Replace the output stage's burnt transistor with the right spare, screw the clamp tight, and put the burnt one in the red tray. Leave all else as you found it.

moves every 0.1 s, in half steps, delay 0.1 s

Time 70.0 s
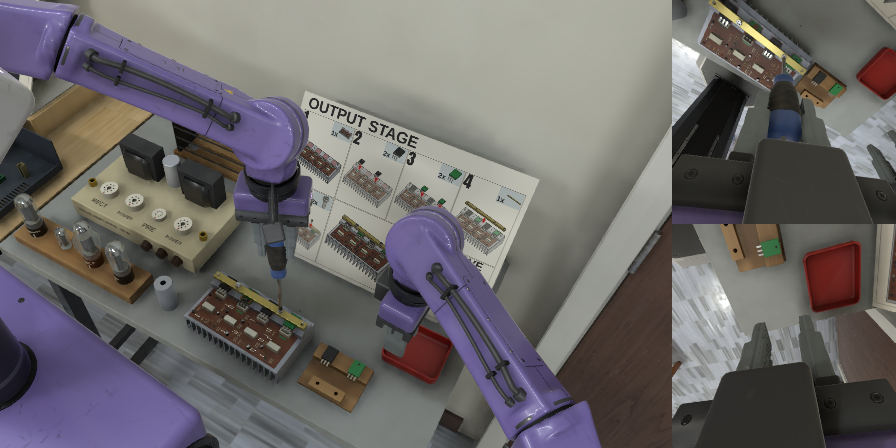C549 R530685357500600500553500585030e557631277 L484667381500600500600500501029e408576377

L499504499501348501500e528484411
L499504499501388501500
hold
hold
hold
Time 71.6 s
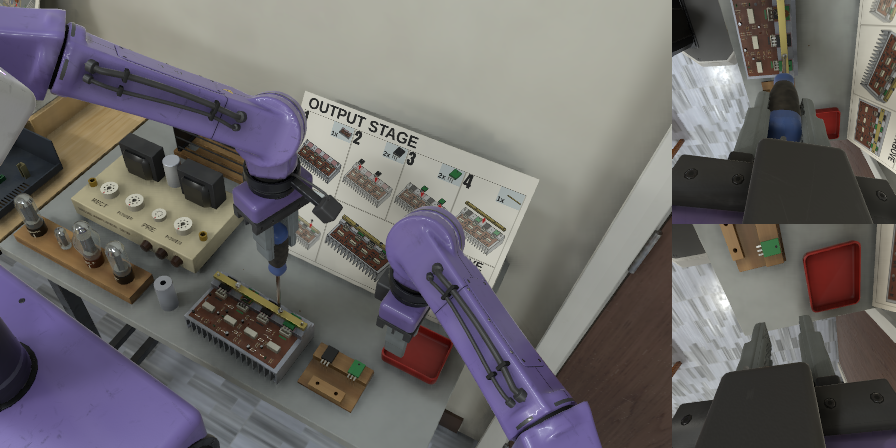C549 R530685357500600500553500585030e557631277 L484665381499600501580500560028e411572364

L501500501499658499500e477530596
L501500501499660499500e480536590
L500500500499660499500e482542587
L500500500500660500500e486548583
L500500500500660500500e489552580
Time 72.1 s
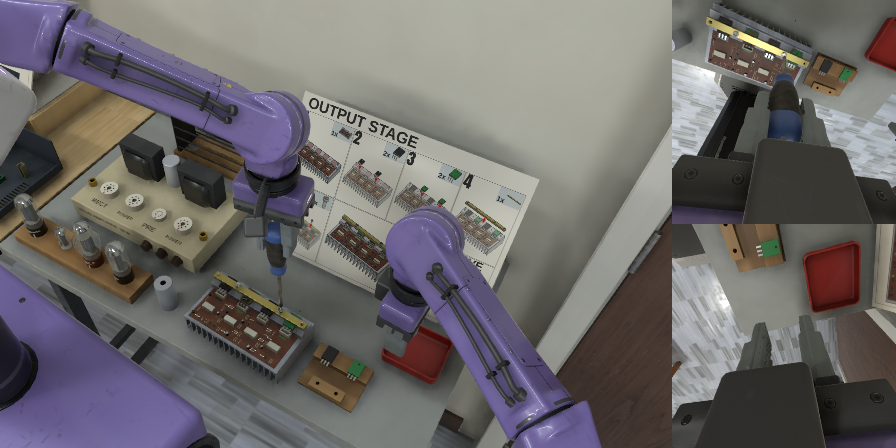C549 R530685357500600500553500585030e557631277 L484665381500600500590500456028e406578382

L500500500500660500500e492556574
L500500500499660499500e494558568
L500500500499660499500e498562564
L500500500499660499500e500564559
L500500500500660500500e502566554
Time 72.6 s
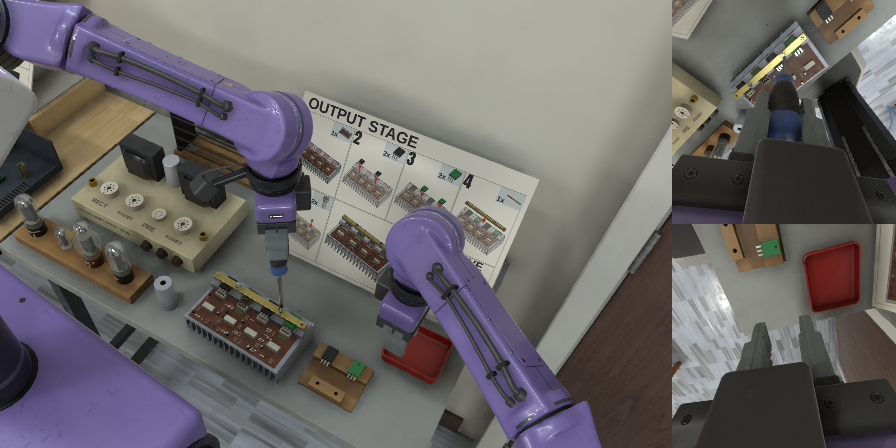C549 R530685357500600500553500585030e557631277 L484665382501600499500499400028e404589397

L500500500500660500500e505566548
L500500500500660500500e506566544
L500500500499658499500e506568538
L499500499499658499500e507568534
L499500499499660499500e507570531
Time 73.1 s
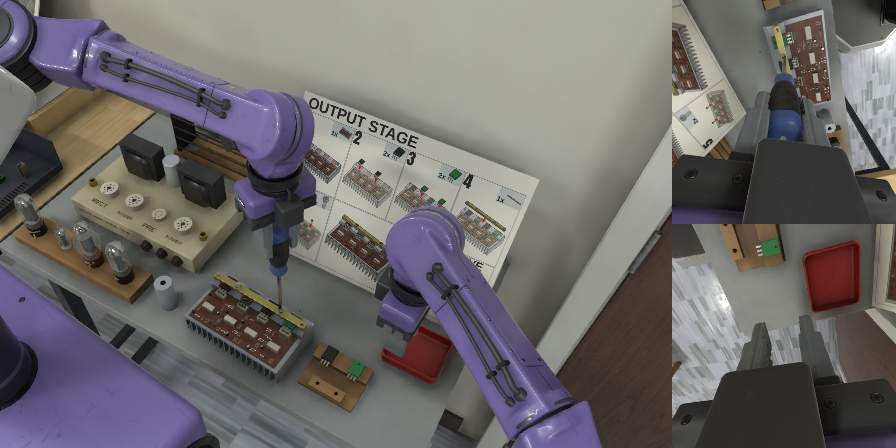C549 R530685357500600500553500585030e557631277 L485665382500600499410499456028e405602407

L499500499499660499500e510568528
L499502499499660499500e511570524
L500502500501660499500e512570519
L500502500500660497500e513572515
L500500500500660497500e513572512
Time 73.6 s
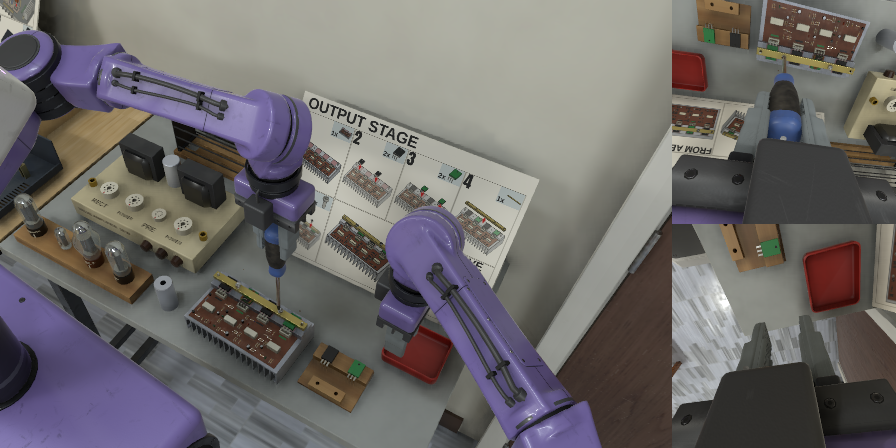C549 R530685357500600500553500585030e557631277 L485665382499600499420500561028e407616412

L500500500500660500500e517572508
L499500501500660500500e517572505
L499500501500660500500e518572501
L499500501500660500500e514566499
L500500500500660500500e514554497
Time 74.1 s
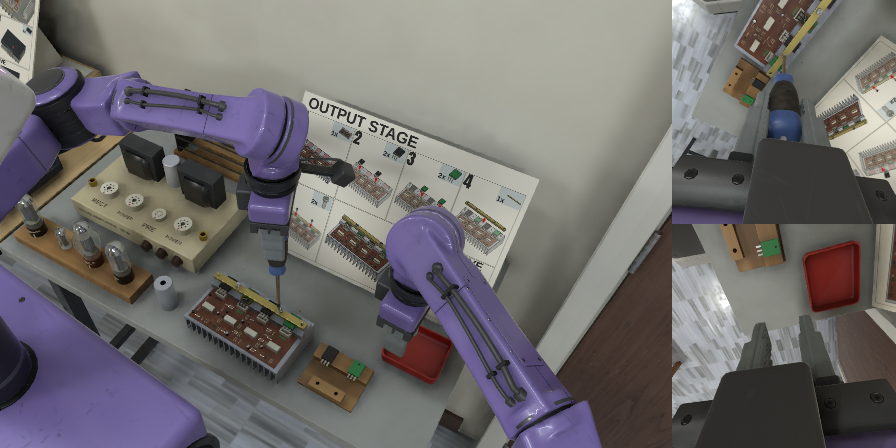C549 R530685357500600500553500585030e557631277 L485665381499600500519500598028e410631414

L500500500500652500500
L500500500500610500500
L500500500500562500500
hold
hold
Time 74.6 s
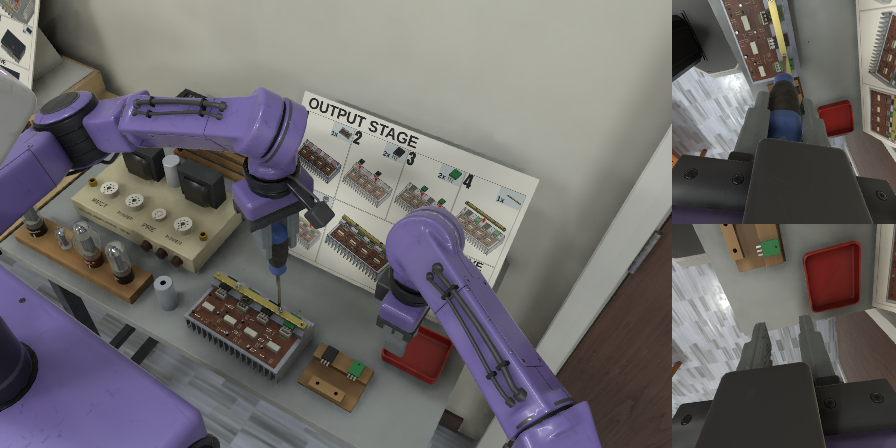C549 R530685357500600500553500585030e557631277 L484665381499600501584500554028e413640413

hold
hold
L501502499499500499500
L501506499
L501512499
L500518497499492501500
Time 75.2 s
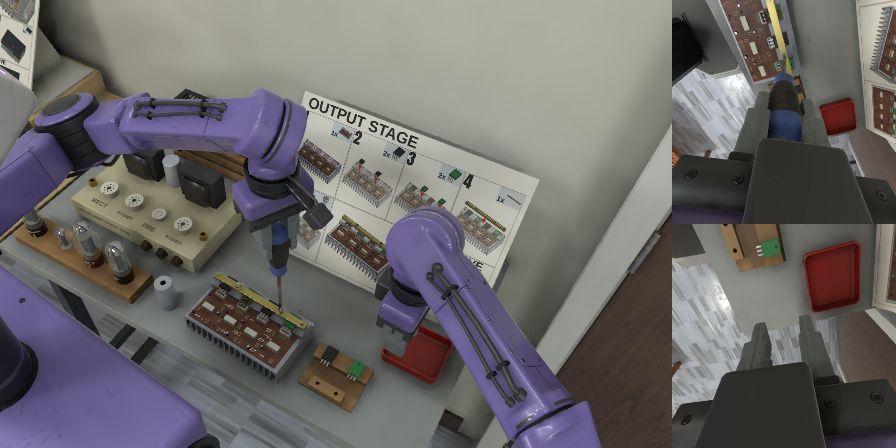C549 R530685357500600500553500585030e557631277 L485666381500600500585500552028e413641413

L499514499499452501500
L499506499500404500500
L500506500500364500500e485448508
L500506500499346501500e485436505
L500504500499342501500e485432502
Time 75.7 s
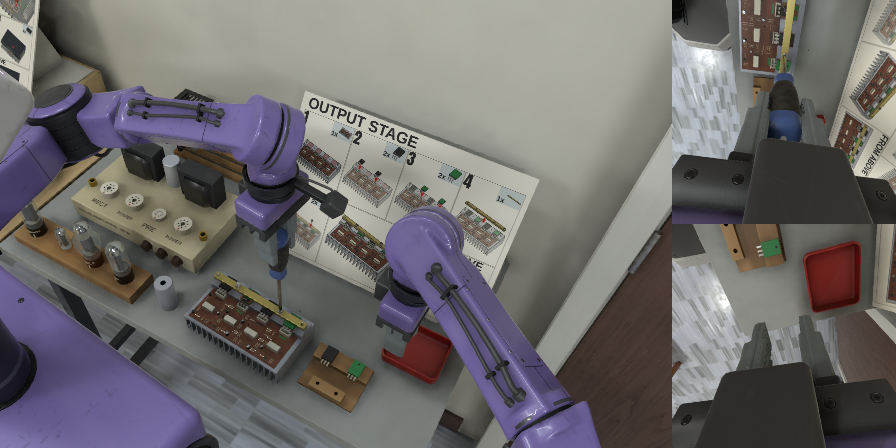C549 R530685357500600500553500585030e557631277 L485667381500600500549500587028e411637414

L500502500500342503500e486428498
L499502499500340503500e488428495
L499502499497340503500e490426491
L499502499497340503500e490426488
L499502499497340503500e491426483
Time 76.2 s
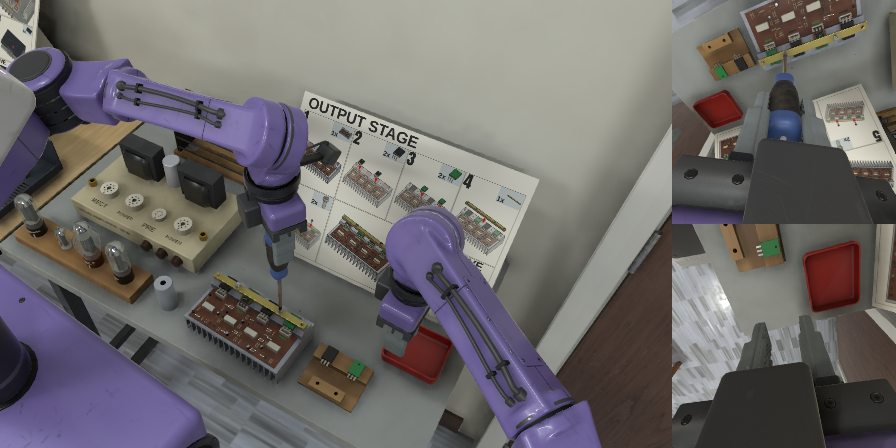C549 R530685357500600500553500585030e557631277 L486667382501600500444500583028e408623414

L499502499497340503500e492428479
L500502497497340503500e493430475
L500502497497340503500e495430473
L500502497496340502500e495432470
L499502499496340502500e494434468
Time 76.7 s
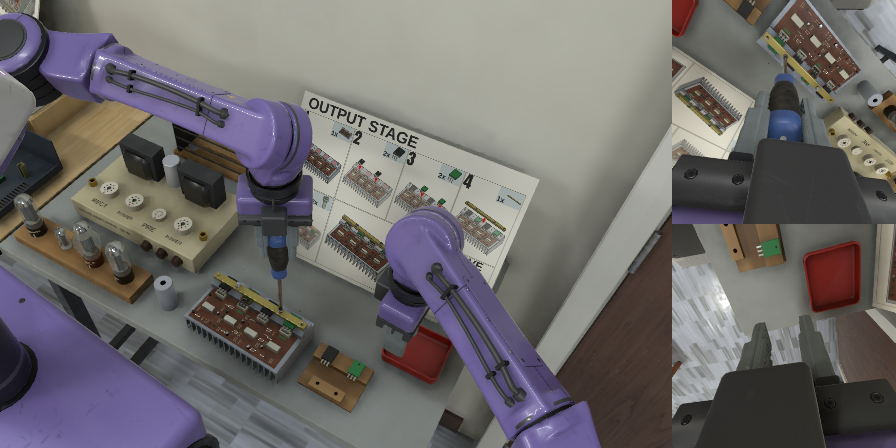C549 R530685357500600500553500585030e557631277 L485667382500600501401501487029e406609410

L499502499497342500500e494436462
L499502499497342500500e497436459
L499502499499342501500e500436453
L499502499499340501500e501438449
L499502499499340501500e503440443
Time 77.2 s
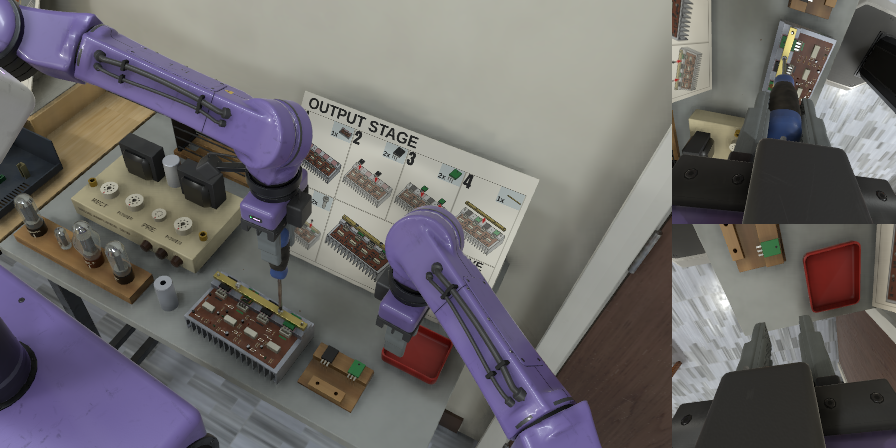C549 R530685357500600500553500585030e557631277 L484667382501600500467501406028e405595402

L499502499499340501500e506440440
L499502499499340501500e509442435
L499502499499340501500e510446430
L499502499499342501500
L500502497499342501500
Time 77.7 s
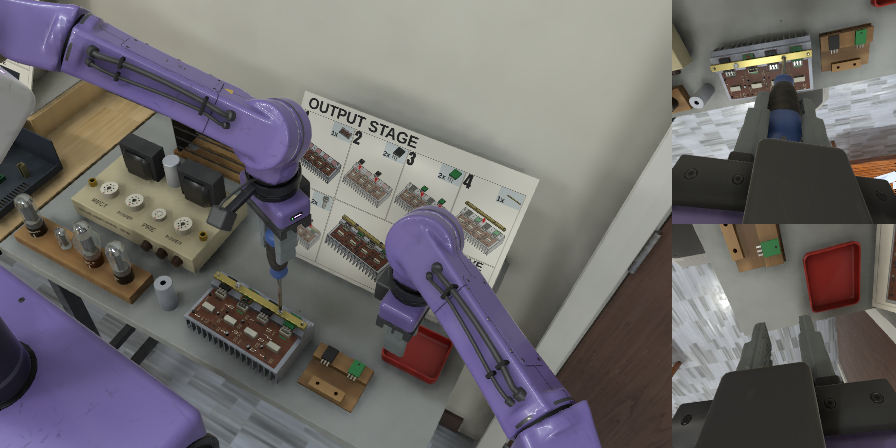C549 R530685357500600500553500585030e557631277 L484667382501600501570500429028e406583390

L500502497499342501500e518458416
L500502497499340501500e521464416
L499500499500340500500e521470416
L499500499500340500500e523476413
L499500499501342501500e525484411
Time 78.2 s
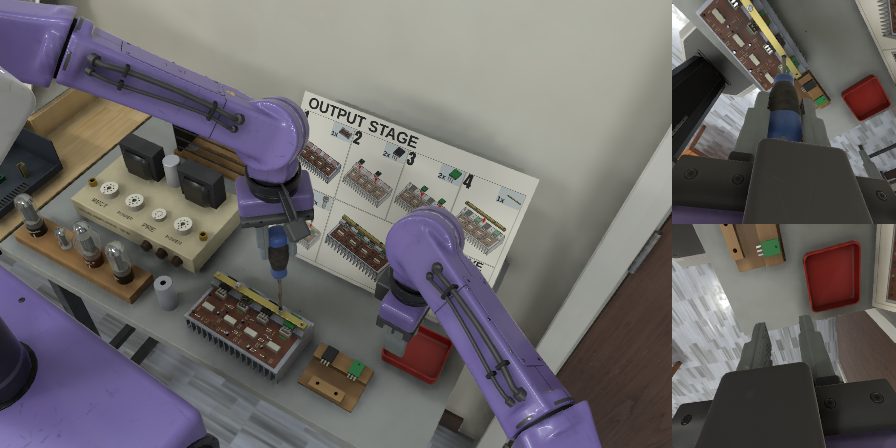C549 R530685357500600500553500585030e557631277 L484667381500600500595500531029e409575373

L499502499501342501500
L499502499501350501500
L499502499501390501500
hold
L499502499500476503500
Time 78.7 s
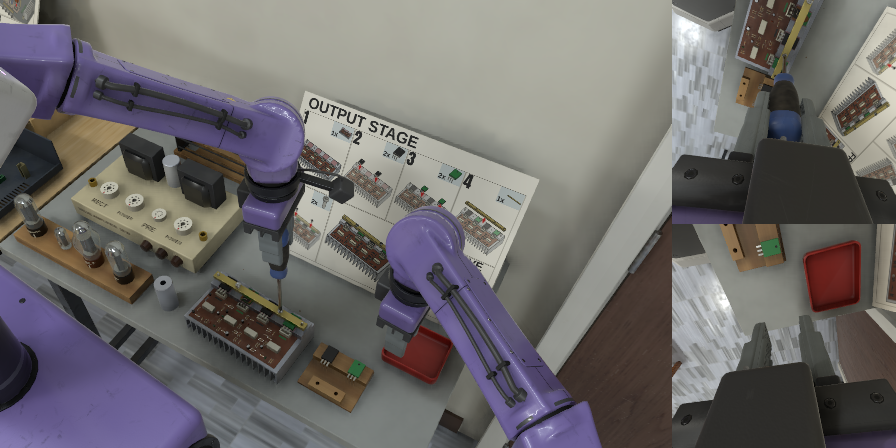C549 R530685357500600500553500585030e557631277 L485667381500600500527500596028e414572356

hold
hold
hold
hold
L497490500
L494476503499504501500
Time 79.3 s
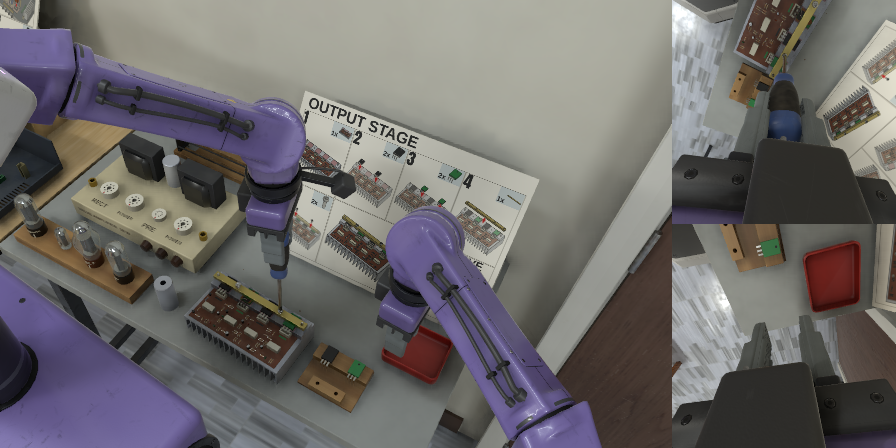C549 R530685357500600500553500585030e557631277 L485667381499600500521500598028e415573354

L475444518499520501500
R492500503 L452420534500540500500
R461504521 L427416555500554500500
R424506544 L408432567500560500500e399476554
R395510564 L394452579499562501500
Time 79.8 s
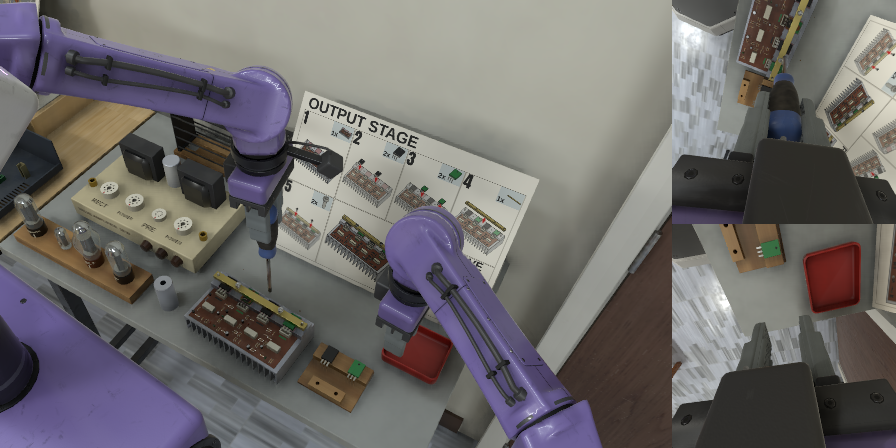C549 R529685358500600500553500585030e557631278 L480657385499600500537500593028e406569357

R381512573e482490620 L386466585499564501500e381496576
R378512573e472492624 L382472587499564501500e366514595
R375510570e464494625 L380474585500564500500e353536612
R375510567e454492621 L380476585500564500500e348560618
R375514567e445496618 L380478588500564500500e350582615
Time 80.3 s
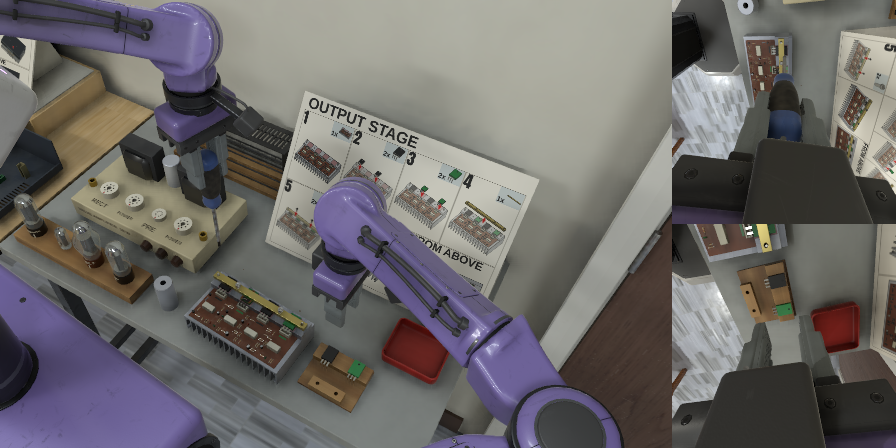C549 R507688371500600499553501585030e553628301 L457648401499600500573501569028e382569373

R382520566e441502611 L381478591501564501500e358602606
R389528564e436508602 L381478591501564501500e371616593
R399536559e436516590 L382478590501562501500e384624575
R411538552e438520579 L389478585501558501500e405620559
R439530536 L418484563501542501500e438588535
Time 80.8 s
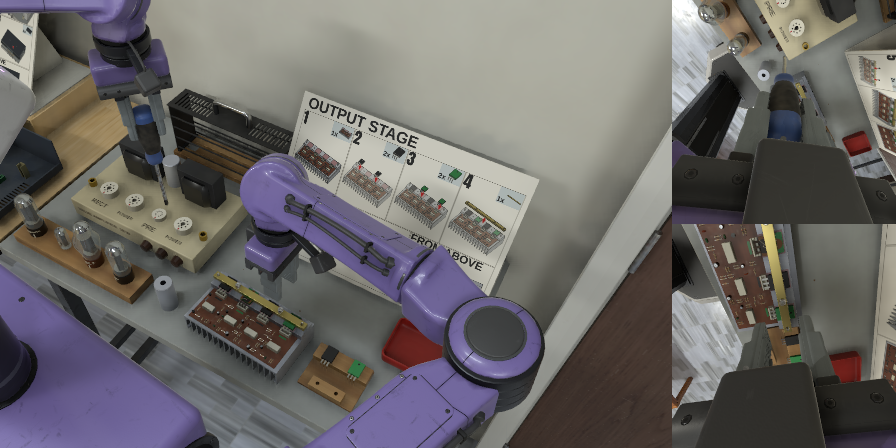C549 R484692384500600499553501585030e541628323 L433644418500600500595500531028e353588393

R467518521
L482496513501510501500
hold
L501498499500502500500
hold
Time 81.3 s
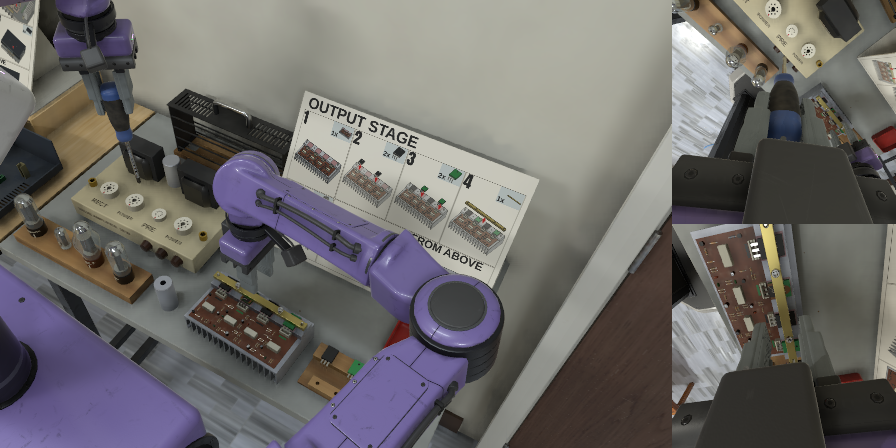C549 R476696389500600499553500585030e535631330 L423642426499600501599500513028e345600397

hold
L500500500
hold
L503498497
L503498497
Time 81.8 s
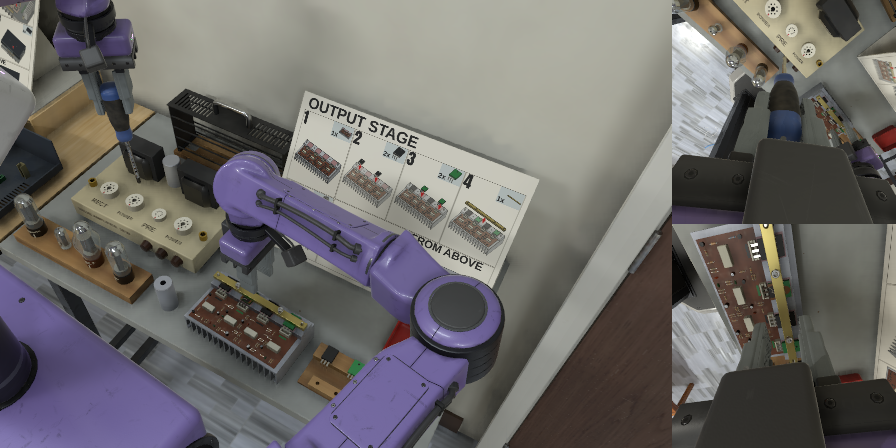C549 R476696389500600500553500585030e535631330 L423642426500600500599500512028e345600397

hold
hold
hold
R500526497500500500494
R500554497
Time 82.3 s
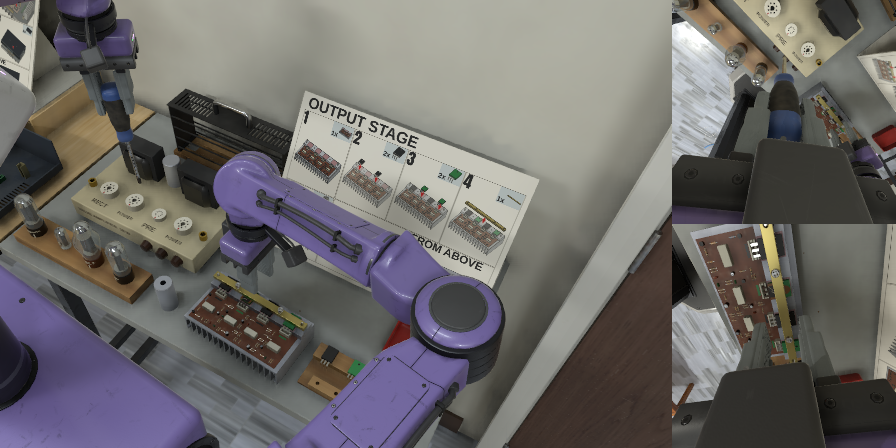C549 R476696389500600500553500585030e535631330 L423642426500600500599500512028e345600397

R498578496e502544504
R500582497e500546503
R500566497e499540501
R500544497e500528500
hold
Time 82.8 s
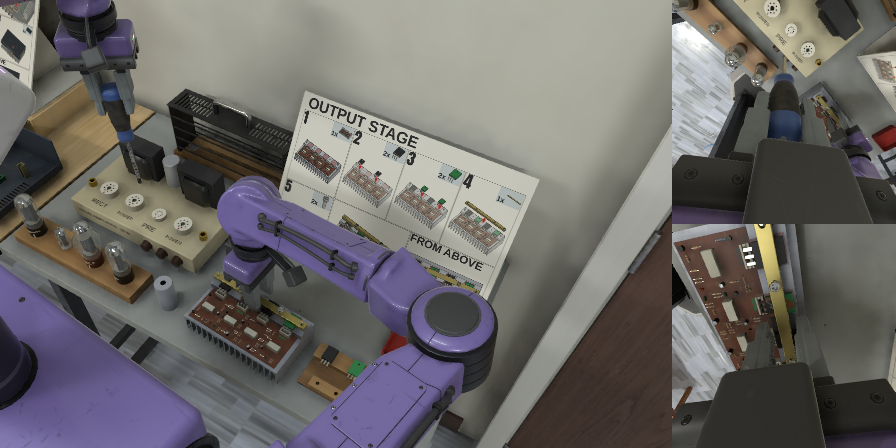C549 R476709389500600499553501585024e535638330 L423642426500600500599500512028e345600397

R500508497500500500491
hold
hold
hold
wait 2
R500504500500500500485
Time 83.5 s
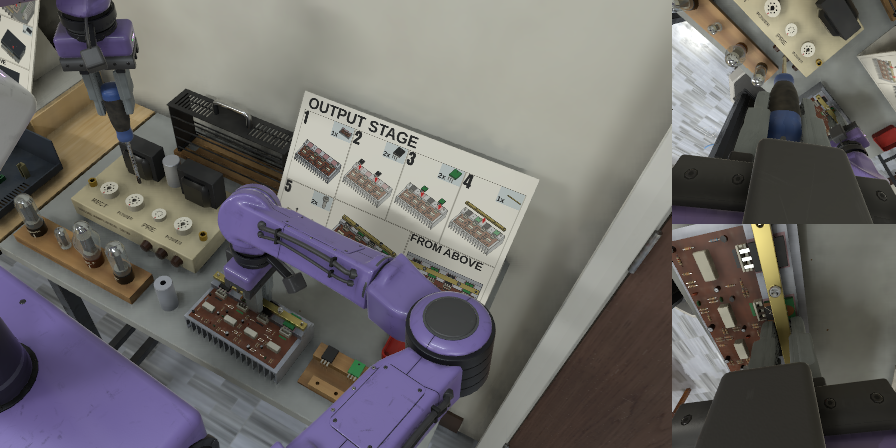C549 R476711389500600500553500585015e535639330 L423642426500600501599500512028e346600397

hold
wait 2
R500502500
R501492499
R500484497
R500482497
